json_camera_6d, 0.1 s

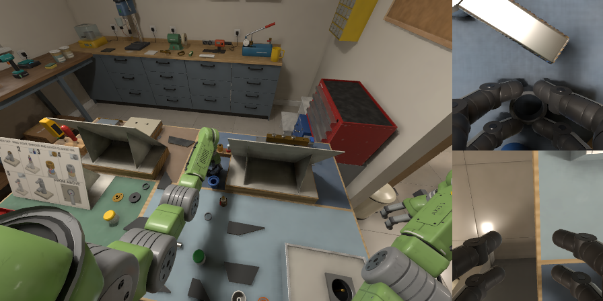R 586 247 572, 0 68 73, -98 -14 13, 44, tips 18 -30 146, 18 30 147, -18 30 147, -18 -30 147. L -75 116 902, 0 69 73, 94 -25 24, 8, tips 19 12 145, 18 -12 145, -18 -11 144, -18 12 145. Base. Head 11 47. Camera 759, 0 -68 -73
{"right": {"position": [0.586, 0.247, 0.572], "rotation": [-0.194, 0.719, -0.668, -0.981, -0.141, 0.133], "gripper": 0.044, "thumb": [0.018, -0.030, 0.146], "index": [0.018, 0.030, 0.147], "middle": [-0.018, 0.030, 0.147], "ring": [-0.018, -0.030, 0.147]}, "left": {"position": [-0.075, 0.116, 0.902], "rotation": [-0.347, -0.682, 0.644, 0.938, -0.250, 0.240], "gripper": 0.008, "thumb": [0.019, 0.012, 0.145], "index": [0.018, -0.012, 0.145], "middle": [-0.018, -0.011, 0.144], "ring": [-0.018, 0.012, 0.145]}, "base": [0.000, 0.000, 0.000], "head": [0.194, 0.820]}

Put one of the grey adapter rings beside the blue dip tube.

{"right": {"position": [0.586, 0.247, 0.573], "rotation": [-0.193, 0.719, -0.668, -0.981, -0.141, 0.132], "gripper": 0.045, "thumb": [0.018, -0.030, 0.146], "index": [0.018, 0.031, 0.147], "middle": [-0.018, 0.031, 0.147], "ring": [-0.018, -0.031, 0.147]}, "left": {"position": [-0.075, 0.120, 0.906], "rotation": [-0.347, -0.686, 0.640, 0.938, -0.253, 0.237], "gripper": 0.000, "thumb": [0.019, 0.008, 0.144], "index": [0.018, -0.005, 0.142], "middle": [-0.018, -0.004, 0.141], "ring": [-0.018, 0.004, 0.142]}, "base": [0.000, 0.000, 0.000], "head": [0.194, 0.820]}
